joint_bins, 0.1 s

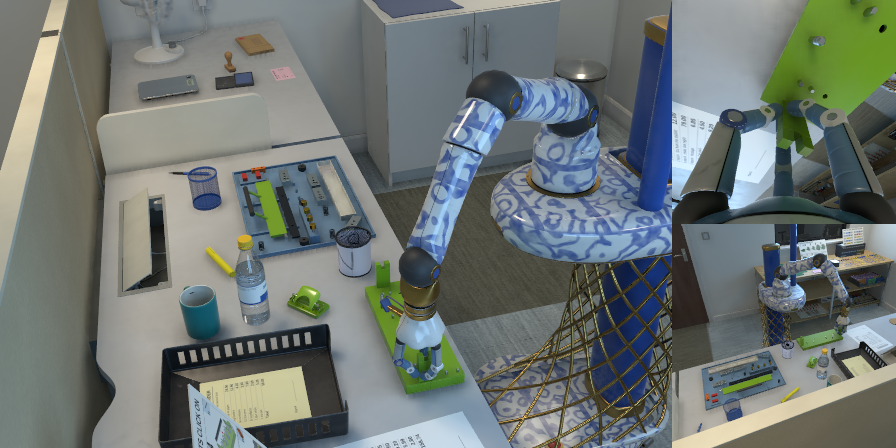R joints -35 59 0 85 -1 36 -144, 489 303 52, -1 -1 -100, -100 1 1, 6, tips 0 -10 145, 12 5 146, -9 4 146. Torso joints 593. Base. Camera 826 1358 1106, -15 -83 -54, -97 22 -6

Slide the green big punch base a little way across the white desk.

129 130 128 123 129 132 130 35 128 126 129 130 129 130 127 129 130 128 128 128 128
